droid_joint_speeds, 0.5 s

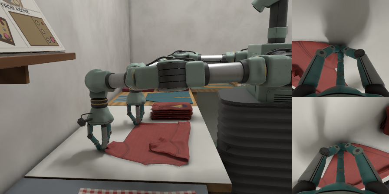R joints 92 8 -102 61 -112 96 26, 605 -45 17, 0 0 -100, -100 7 0, 0, tips 0 -3 148, 5 5 147, -6 4 148. L joints 90 24 -99 47 -114 100 1, 656 265 16, 0 0 -100, 98 17 0, 2, tips 0 8 148, 8 -5 147, -8 -4 146. Torso joints 249. Base. Camera 305 1071 368, 22 -96 -20, -98 -22 -2

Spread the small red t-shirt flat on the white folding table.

[0.00, 0.01, 0.00, 0.04, 0.00, 0.00, 0.03, 0.76, 0.000, 0.000, 0.000, 0.000, 0.000, 0.000, 0.000, 0.000, 0.000, 0.00, 0.02, 0.00, 0.05, -0.01, 0.00, 0.03, 0.81, 0.000, 0.000, 0.000, 0.000, 0.000, 0.000, 0.000, 0.000, 0.000, 0.000, 0.000, 0.000, 0.000]
